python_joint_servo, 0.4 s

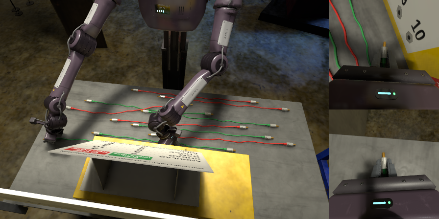R joints 50 29 -50 19 -27 -47 -61, 592 -558 16, 11 -56 -82, -98 -19 0, 16. L joints 42 0 -60 44 -34 -83 -33, 563 100 16, 23 52 -82, 92 -39 0, 16. Torso joints 868. Base. Camera 937 102 956, -54 -9 -84, -15 99 -1
right.servo_j([0.865, 0.512, -0.867, 0.333, -0.469, -0.828, -1.062])
right.gripper.move(0.016)
left.servo_j([0.736, 0.001, -1.046, 0.766, -0.594, -1.447, -0.575])
left.gripper.move(0.016)
torso.move(0.868)
base.move(0.000, 0.000, 0.000)

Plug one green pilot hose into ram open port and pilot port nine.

right.servo_j([0.818, 0.588, -0.877, 0.491, -0.546, -0.868, -0.965])
right.gripper.move(0.000)
left.servo_j([0.710, 0.032, -1.018, 0.841, -0.626, -1.488, -0.559])
left.gripper.move(0.000)
